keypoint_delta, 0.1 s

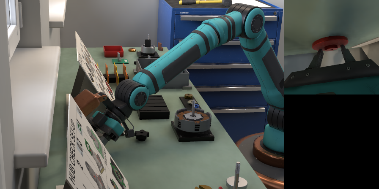R -151 650 1279, -60 63 -49, 63 0 -77, 56. Base. Camera 676, 1 34 94, 100 -3 0

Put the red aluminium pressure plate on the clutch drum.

R500500500526500469475500530 B500500500
